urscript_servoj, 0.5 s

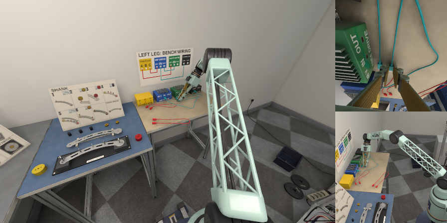R joints 32 62 51 29 85 -126, 926 -371 34, 3 55 -84, -100 7 0, 16. Torso joints 19. Base. Camera 60 173 614, 73 -34 -59, -42 -91 0
servoj([0.5619, 1.0815, 0.8970, 0.5052, 1.4809, -2.1937])
rq_move(232)
set_torso([0.019])
set_base([0.000, 0.000, 0.0000])

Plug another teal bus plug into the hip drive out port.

servoj([0.5715, 0.8598, 1.2908, 0.6593, 1.1119, -1.9401])
rq_move(255)
set_base([0.000, 0.000, 0.0001])
